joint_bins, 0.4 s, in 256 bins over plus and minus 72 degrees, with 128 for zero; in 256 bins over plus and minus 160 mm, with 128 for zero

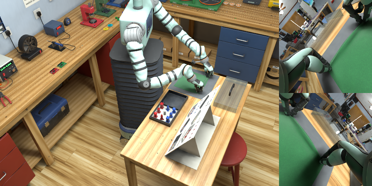R joints 14 29 -27 103 31 -84 68, 459 -218 16, 1 0 -100, 99 -12 1, 0, tips 13 32 105, 15 43 105, 5 37 58. L joints 43 6 -47 67 36 -66 45, 515 -49 16, 1 -1 -100, -88 48 -1, 0, tips 13 -32 106, 14 -43 106, 5 -37 62. Torso joints 351. Base. Camera 451 -1616 1320, -21 69 -69, 97 23 -6

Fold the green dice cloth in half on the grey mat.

125 128 131 141 133 114 132 0 128 126 129 128 130 129 128 128 127 125 133 129 147 132 112 136 0 128 126 127 128 131 126 128 128 126 129 128 128 128
